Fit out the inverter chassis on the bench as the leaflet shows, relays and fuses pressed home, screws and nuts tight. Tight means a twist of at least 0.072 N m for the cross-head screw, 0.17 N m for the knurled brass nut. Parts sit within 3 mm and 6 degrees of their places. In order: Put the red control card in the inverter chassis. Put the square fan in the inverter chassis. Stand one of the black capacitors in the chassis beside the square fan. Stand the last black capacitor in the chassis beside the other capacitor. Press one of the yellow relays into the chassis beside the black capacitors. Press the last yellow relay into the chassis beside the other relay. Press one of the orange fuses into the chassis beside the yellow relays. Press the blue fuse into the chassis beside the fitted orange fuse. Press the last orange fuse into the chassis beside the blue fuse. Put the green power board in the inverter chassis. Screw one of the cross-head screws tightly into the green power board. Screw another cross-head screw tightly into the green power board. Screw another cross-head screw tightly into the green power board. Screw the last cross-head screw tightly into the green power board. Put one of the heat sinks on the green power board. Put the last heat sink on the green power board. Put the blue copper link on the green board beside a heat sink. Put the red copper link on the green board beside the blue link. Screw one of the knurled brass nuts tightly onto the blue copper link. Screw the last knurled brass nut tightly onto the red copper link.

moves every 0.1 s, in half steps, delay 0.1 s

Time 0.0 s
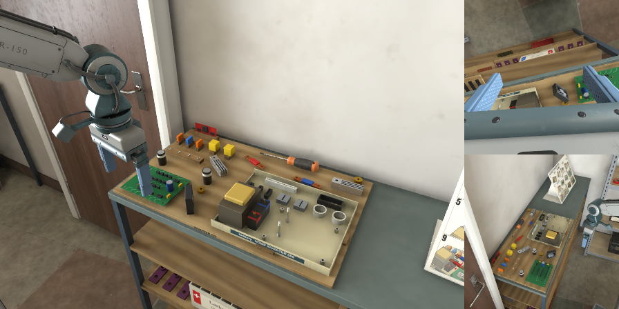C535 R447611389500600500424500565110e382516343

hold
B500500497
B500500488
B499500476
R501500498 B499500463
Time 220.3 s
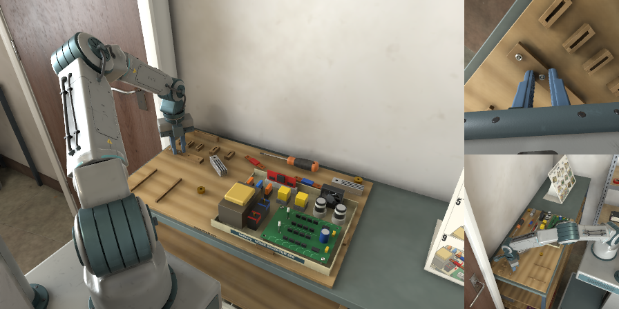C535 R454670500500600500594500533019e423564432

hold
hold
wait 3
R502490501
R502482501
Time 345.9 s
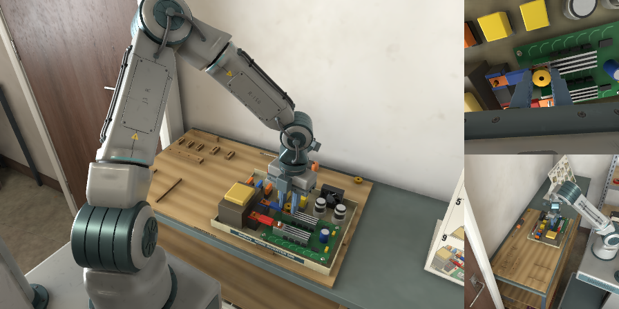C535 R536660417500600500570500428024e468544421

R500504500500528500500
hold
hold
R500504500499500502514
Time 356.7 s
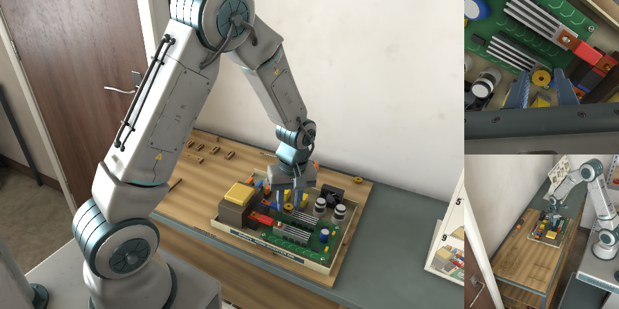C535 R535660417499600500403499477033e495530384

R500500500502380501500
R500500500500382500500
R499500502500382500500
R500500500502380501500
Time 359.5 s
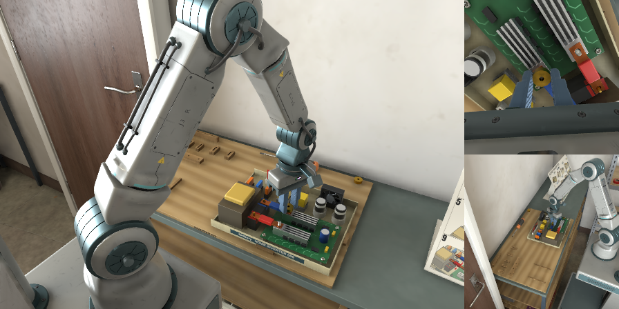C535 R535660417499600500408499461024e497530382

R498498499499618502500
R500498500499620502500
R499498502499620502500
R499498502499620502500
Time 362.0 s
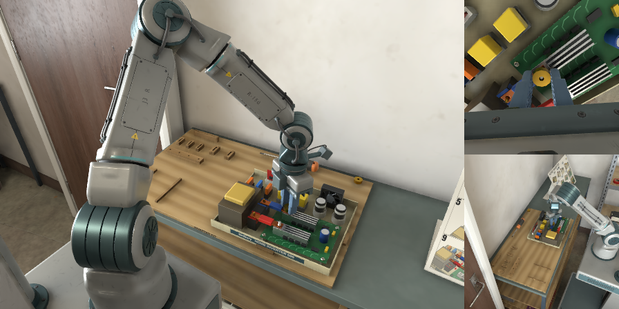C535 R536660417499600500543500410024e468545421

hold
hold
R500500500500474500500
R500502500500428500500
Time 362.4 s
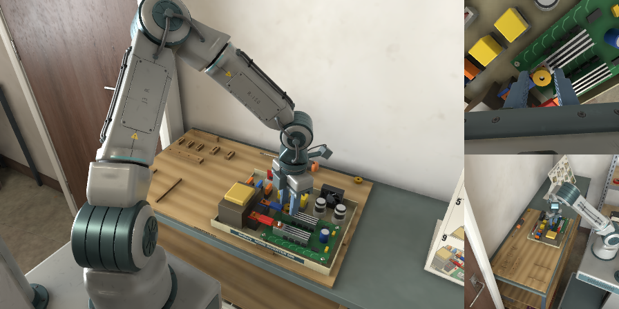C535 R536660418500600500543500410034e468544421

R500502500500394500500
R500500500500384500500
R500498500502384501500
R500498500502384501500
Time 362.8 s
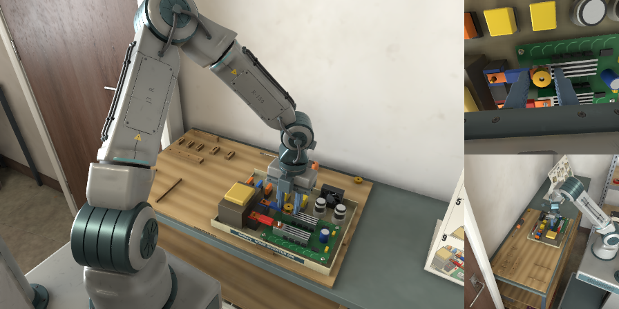C535 R536660418500600499590500457034e473540415

R501498498503384499500
R500500500500384500500
R500500500500386500500
R500500500500386500500
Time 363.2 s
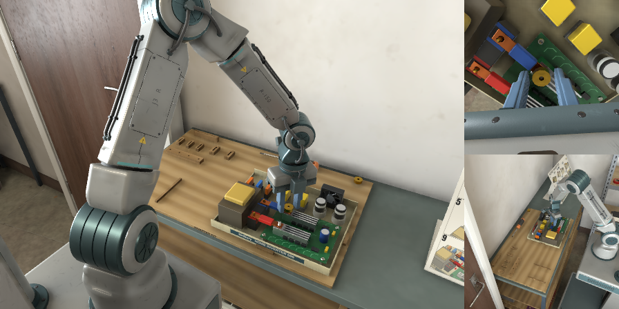C535 R535660418500600500591500541034e479535406

R498498499502384501500
R498500499502384501500
R500500500500384500500
R500500500500384500500
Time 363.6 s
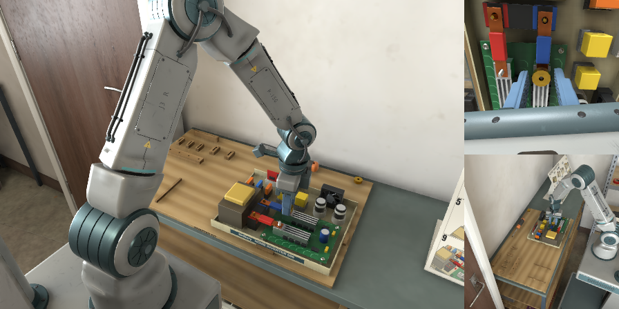C535 R535660418499600501528500596034e484532399

R500498500502384501500
R501498498502384501500
R501500498500386500500
R500500500500386500500e516498477
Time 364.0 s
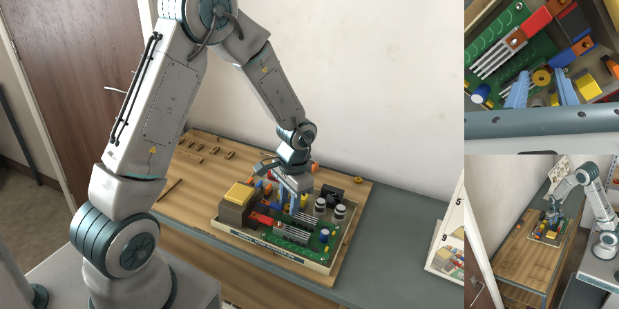C535 R535660418499600501444499583034e490530392

R499500502500384500500
R500500500502384501500
R500500500502384501500
R500500500501384498500
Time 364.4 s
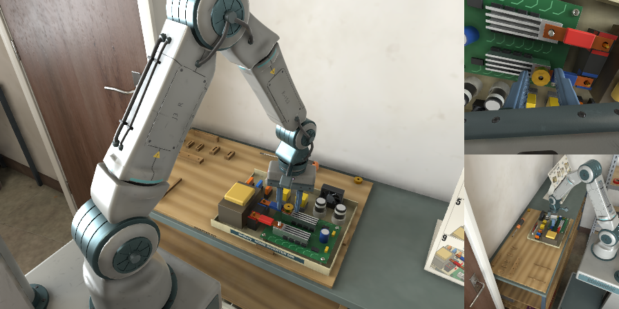C535 R535660417499600500401499512034e494530386

R500500500501384498500
R500500500500386500500
R500500500500386500500
R500500500502384501500
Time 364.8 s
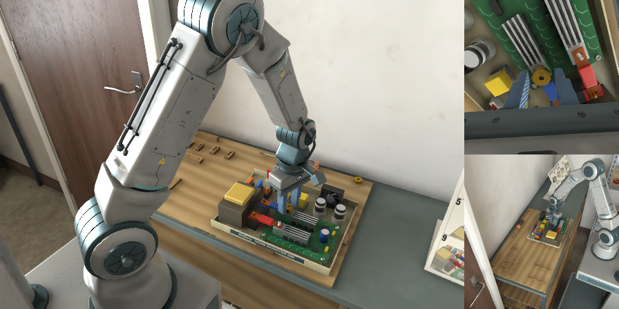C535 R535660417499600500427499432034e499531380

R500500500502384501500
R500500500500384500500
R500500500500384500500
R500500500502384501500
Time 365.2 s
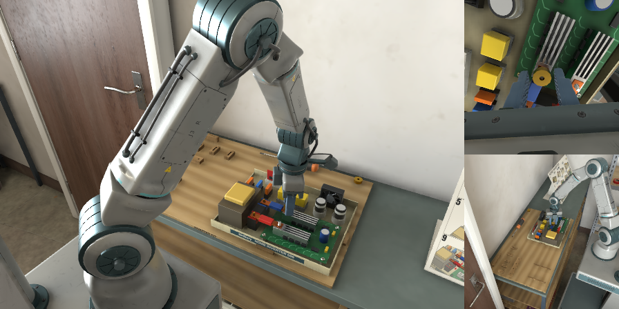C535 R536660417500600499505499400034e504532373

R501500498502412501500
R500500500500458500500
R499500502500488500500
hold
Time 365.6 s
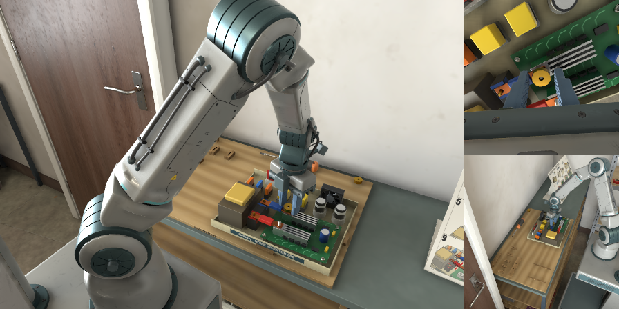C535 R536660418500600500562500422034e508534368

hold
R498500499500502500494
hold
R500500500500500500494
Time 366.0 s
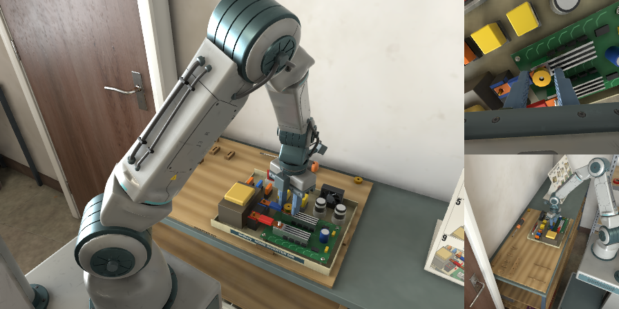C535 R536660418499600500563500422029e508534368

hold
R502500501500500500494
hold
R500500500500528500494
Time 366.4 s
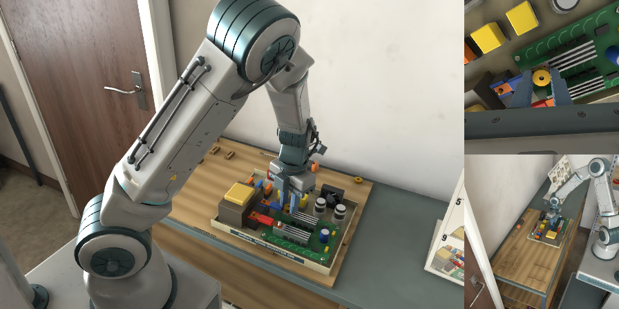C535 R536660418499600500563500422023e509534368

R500500500500574500500
R500500500500608500500
R500500500498618499500
R500500500498618499500
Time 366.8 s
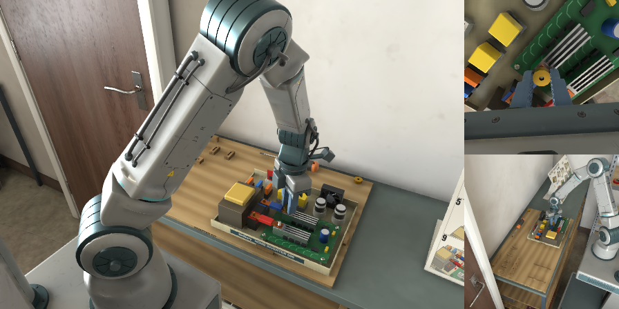C535 R536660417499600500520500402022e506532371

R500500500498618499500e470492538
R500500500497620501500
R499500502499620502500
R499500502500618500500
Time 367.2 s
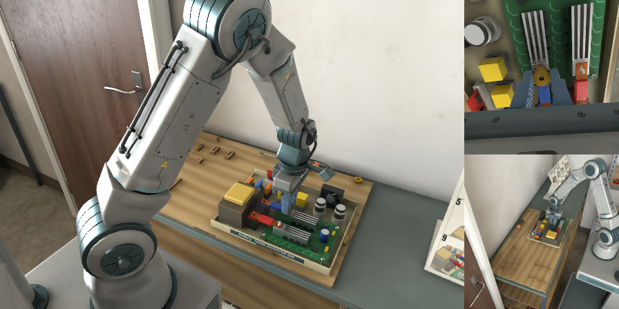C535 R535660417499600500437499423022e500531378

R499500502498618499500
R499500502497620501500
R499500502499620502500
R500500500500618500500
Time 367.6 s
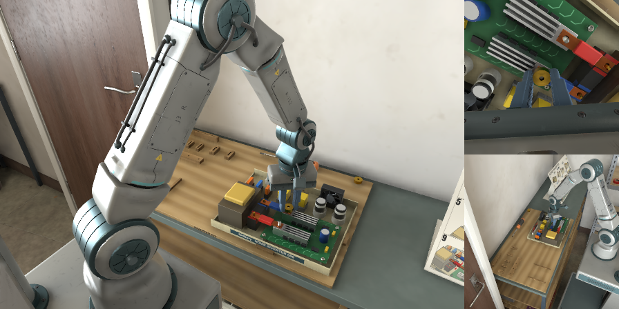C535 R535660417499600500400499501022e494530385

R500500500500618500500
R500500500500620500500
R500500500500620500500
R500500500500618500500
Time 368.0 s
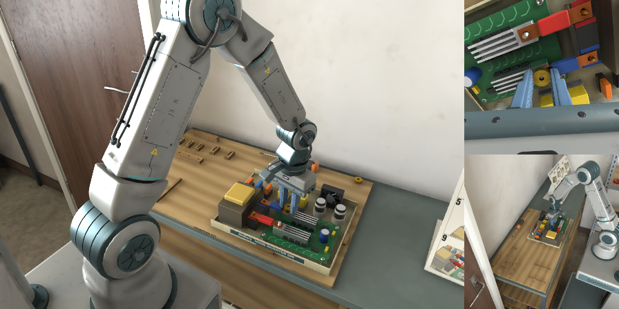C535 R535660417499600501438499578022e490531391

R500500500499618502500e472508539
R500500500499620502500
R502500501498620499500
R502500501498618499500
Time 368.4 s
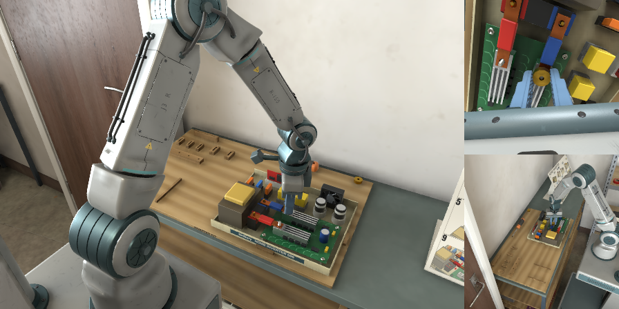C535 R535660418499600501533499594022e483533401

R502498501497618501500
R502498501499620502500
R502498501498620499500
R502498501498620499500
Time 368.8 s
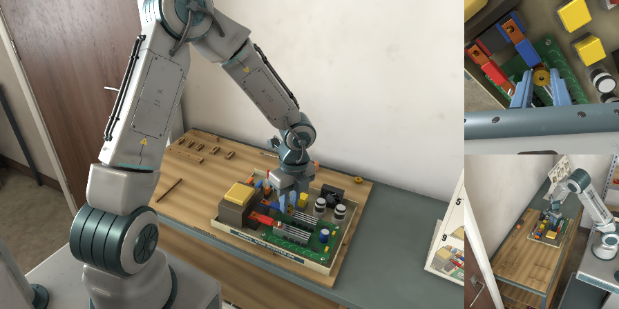C535 R535660418499600500590501544022e479535406

R500500500498620499500
R501500498500622500494
R501500498500622500500
R501500498498594499500
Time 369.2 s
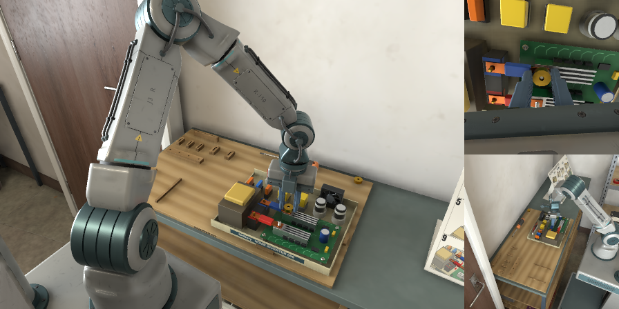C535 R536660418499600500591501458023e473540415

R500500500498546499500
hold
hold
hold
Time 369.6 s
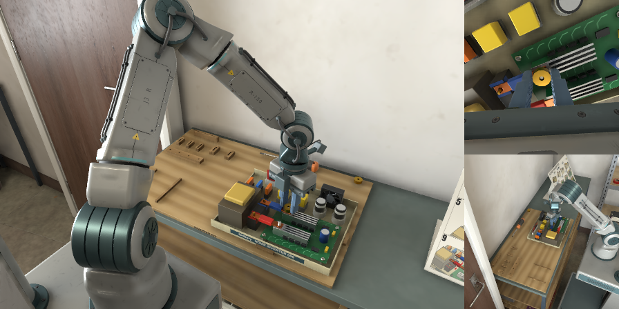C535 R536660418500600500565500424024e470543419

hold
R498500499500528500500
R499500497500554500500
R500500500500542500500
hold
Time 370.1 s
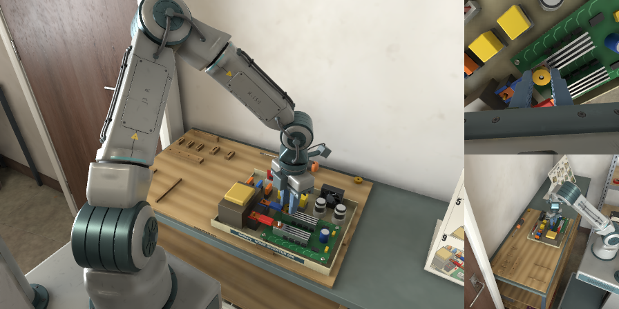C535 R536660417500600500546500411024e469544420

R500500500500502500504
hold
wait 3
R500500500500498500515
R500500500500498500510
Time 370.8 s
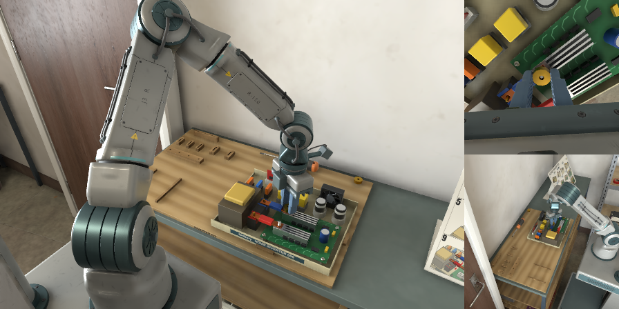C535 R536660417500600500543500410023e468544421

hold
hold
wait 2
R503486502500494500500
R510472506500484500505
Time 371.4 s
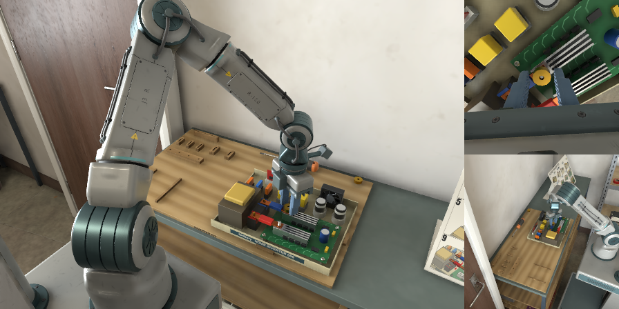C535 R536660417500600500544500410033e468544421

R525474517500466500500
R540484527500446500500
R545492530500426500500
R543496529500412500500
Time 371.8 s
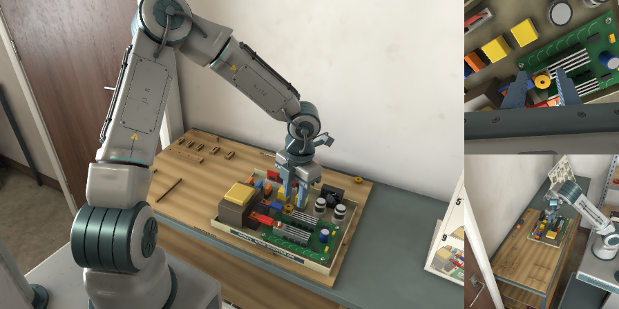C535 R541655421500600500564500424038e470543419

R545498530500406500500
R551500536500404500500
R555500540500402500500e549518497
R558498543500402500500e550522498
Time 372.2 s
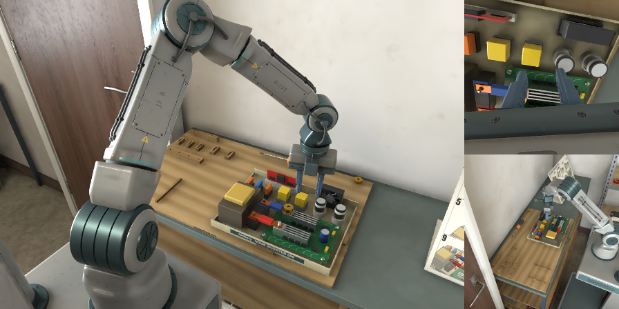C535 R551655428500600499598500482038e480544416

R559498541502402501500e553524495
R561498542502402501500e555524491
R559500541501402498500
R559500541501404498500
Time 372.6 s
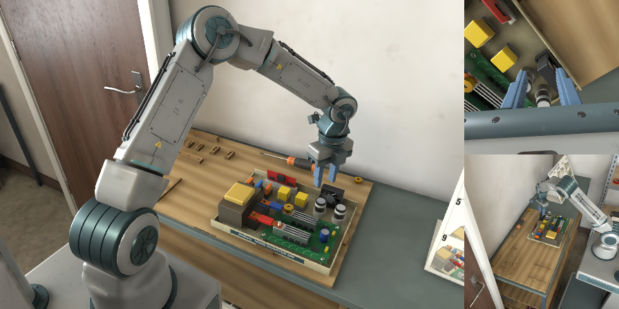C535 R563654437500600499585501553038e492550416

R559502538502404501500
R560504536502402501500
R555508536500402500500
R550514537500402500500
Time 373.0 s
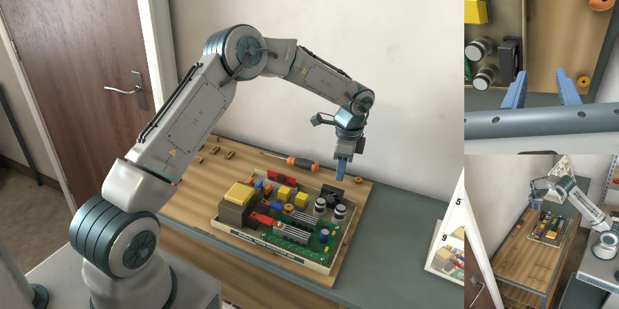C535 R576655446500600500528500596038e504557413

R546522535502402501500
R547528534502406501500
R545530530503414499500
R538532526501422498500
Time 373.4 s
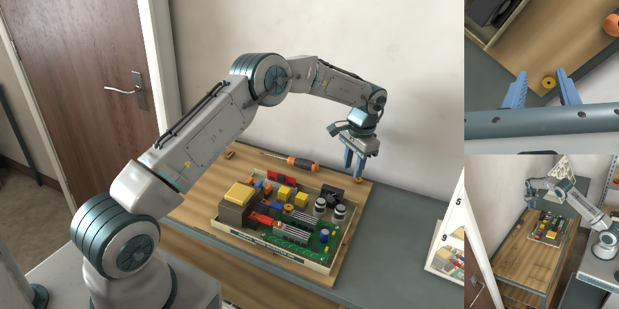C535 R586659453499600500457500590038e516570411

R531530519501438498500
R521526515500456500500
R513516510500472500500
R506508506500484500500
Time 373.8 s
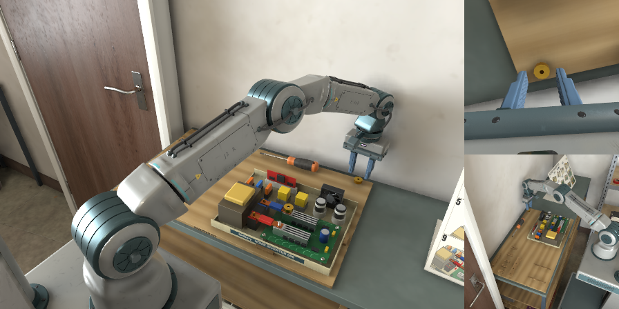C535 R593665457500600500421500561038e523583411

hold
hold
R500500500
hold
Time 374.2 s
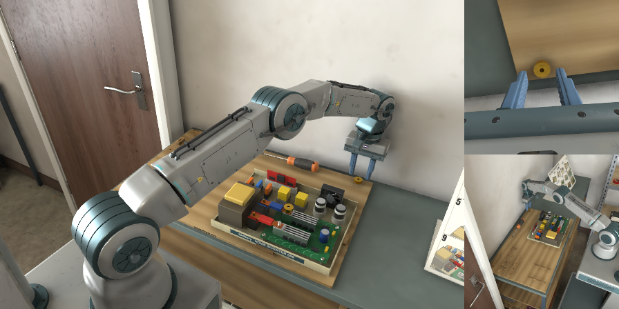C535 R594666458500600500417500555038e524585411

R500502500
R498512499
R497522501503500499500
R497524501
R499520497500500500500
